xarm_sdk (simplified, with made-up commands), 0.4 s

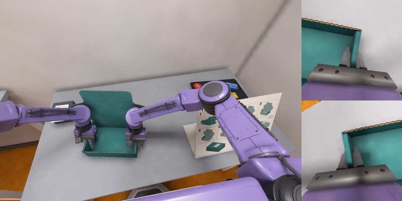R 361 26 27, -34 6 -94, 18 98 0, 14. L 410 271 28, -36 7 -93, 19 98 0, 14. Base. Head -9 53. Camera 122 -10 741, 60 -9 -80, -16 -99 0
right.set_servo_cartesian([361.4, 25.8, 26.6, -179.9, -20.4, 169.3])
right.set_gripper_position(129)
left.set_servo_cartesian([409.8, 271.4, 28.5, 180.0, -21.5, 169.2])
left.set_gripper_position(130)
base.move(0.0, 0.0, 0.0)
head.move(-9.0, 52.9)

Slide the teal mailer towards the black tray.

right.set_servo_cartesian([416.3, -31.8, 27.4, -180.1, -22.0, 175.3])
right.set_gripper_position(102)
left.set_servo_cartesian([438.2, 216.7, 25.8, 180.0, -21.7, 175.1])
left.set_gripper_position(103)
base.move(-0.1, 0.0, 0.0)
